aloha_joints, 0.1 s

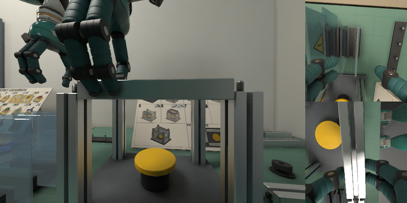R joints 135 30 -74 102 -64 91 102, 324 78 198, -1 -5 -100, -100 -1 1, 24, tips 0 -22 145, 12 18 147, -12 18 146. L joints 138 90 -96 105 -64 97 43, 448 315 236, 0 0 -100, 100 1 0, 56, tips 0 37 145, 12 -35 146, -12 -36 147. Torso joints 421. Base. Head 6 0. Camera 191 9 176, 100 10 0, 10 -100 0
[2.415, 1.576, -1.670, 1.828, -1.122, 1.697, 0.745, 0.44, 0.000, 0.037, 0.145, 0.012, -0.035, 0.146, -0.012, -0.036, 0.147, 2.362, 0.528, -1.289, 1.787, -1.108, 1.595, 1.781, 0.19, 0.000, -0.022, 0.145, 0.012, 0.018, 0.147, -0.012, 0.018, 0.146, 0.421, 0.000, 0.000, 0.000, 0.097, 0.002]

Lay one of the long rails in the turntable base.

[2.415, 1.576, -1.670, 1.828, -1.122, 1.697, 0.745, 0.44, 0.000, 0.037, 0.145, 0.012, -0.035, 0.146, -0.012, -0.035, 0.147, 2.359, 0.524, -1.296, 1.790, -1.113, 1.595, 1.783, 0.07, 0.000, 0.004, 0.133, 0.012, -0.002, 0.138, -0.012, -0.001, 0.139, 0.421, 0.000, 0.000, 0.000, 0.097, 0.002]
